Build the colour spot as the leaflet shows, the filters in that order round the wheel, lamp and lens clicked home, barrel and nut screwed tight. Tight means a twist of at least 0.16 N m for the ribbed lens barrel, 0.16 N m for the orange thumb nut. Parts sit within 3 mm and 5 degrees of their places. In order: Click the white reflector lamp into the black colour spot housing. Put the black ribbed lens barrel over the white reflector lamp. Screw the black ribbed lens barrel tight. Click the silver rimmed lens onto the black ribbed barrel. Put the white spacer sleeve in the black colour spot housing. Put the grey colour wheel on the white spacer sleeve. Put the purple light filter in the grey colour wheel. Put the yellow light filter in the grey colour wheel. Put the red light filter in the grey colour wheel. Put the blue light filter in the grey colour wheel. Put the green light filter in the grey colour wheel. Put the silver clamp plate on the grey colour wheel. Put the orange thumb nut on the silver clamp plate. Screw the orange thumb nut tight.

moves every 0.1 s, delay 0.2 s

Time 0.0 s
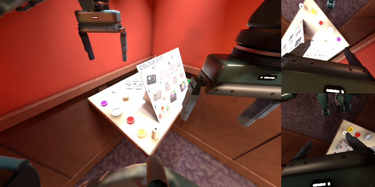C539 R541538278500600500401500512110e613509274 L474525330500600500401500512110e413496295 E507539

hold
R500498500 L500498500
R500494500e500494500 L500494500e500494500
R500488500e500487500 L500488500e500487500
R500483500e500482500 L500483500e500482500
R500478500e500480500 L500478500e501480500
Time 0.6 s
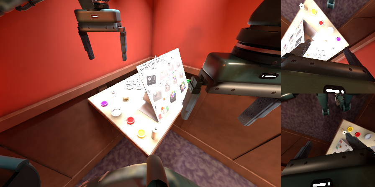C539 R541538278500600500401500512110e613510273 L474525330500600500401500512110e413497295 E507539

R500475500e499478500 L500475500e502478500
R500476500e499478500 L500476500e501478500
R500479500e500479500 L500479500e500479500
R500480500e500480500 L500480500e500480500
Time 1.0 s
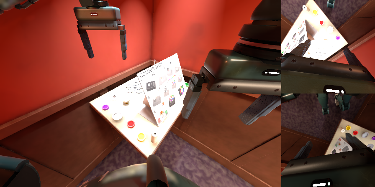C539 R541537278500600500401500512110e612509273 L474523330500600500401500512110e414497294 E507539

R500480500e500480500 L500480500e500480500
R500479500e500480500 L500480500e500480500
R500481500e500480500 L500481500e500480500
R500481500e500480500 L500481500e500480500
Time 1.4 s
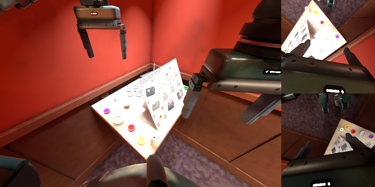C539 R541536278500600500401500512110e612509273 L474523330500600500401500512110e414497294 E507539

R500481500e500480500 L500480500e500480500
R500481500e500480500 L500480500e500481500
R500481500e500481500 L500481500e499481500
R500480500e500480500 L500481500e500480500
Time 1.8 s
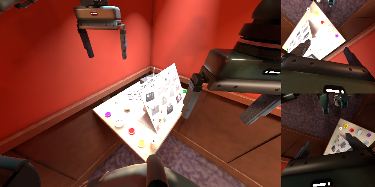C539 R541537278500600500401500512110e612509273 L474523330500600500401500512110e414497294 E507539

R500480500e500480500 L500480500e500480500
R500480500e500480500 L500480500e500480500
R500482500e500481500 L500483500e499481500
R500487500e501483501 L500487500e498483501
